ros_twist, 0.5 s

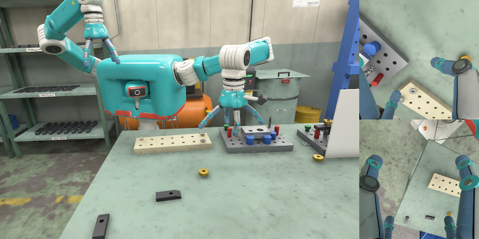R 352 40 322, 0 0 -100, 0 100 0, 126, tips 0 -73 123, 72 0 123, 0 72 123, -72 0 123. L 372 522 120, -3 0 -100, 91 41 -2, 71, tips 0 32 123, 95 0 109, 0 -53 123, -97 0 107. Base. Camera 1003 600 395, -87 -35 -36, -36 93 -4

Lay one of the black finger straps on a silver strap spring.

right_twist: {linear: {x: 0.000, y: 0.000, z: 0.000}, angular: {x: 0.00, y: 0.00, z: 0.00}}
right_gripper: {position: 0.126}
right_thumb: {thumb_x: 0.000, thumb_y: 0.000, thumb_z: 0.000}
right_index: {index_x: 0.000, index_y: 0.000, index_z: 0.000}
right_middle: {middle_x: 0.000, middle_y: 0.000, middle_z: 0.000}
right_ring: {ring_x: 0.000, ring_y: 0.000, ring_z: 0.000}
left_twist: {linear: {x: 0.183, y: -0.105, z: -0.007}, angular: {x: -0.01, y: -0.02, z: 0.08}}
left_gripper: {position: 0.071}
left_thumb: {thumb_x: 0.000, thumb_y: 0.000, thumb_z: 0.000}
left_index: {index_x: 0.000, index_y: 0.000, index_z: 0.000}
left_middle: {middle_x: 0.000, middle_y: 0.000, middle_z: 0.000}
left_ring: {ring_x: 0.000, ring_y: 0.000, ring_z: 0.000}
cmd_vel: {linear: {x: 0.000, y: 0.000}, angular: {z: 0.000}}
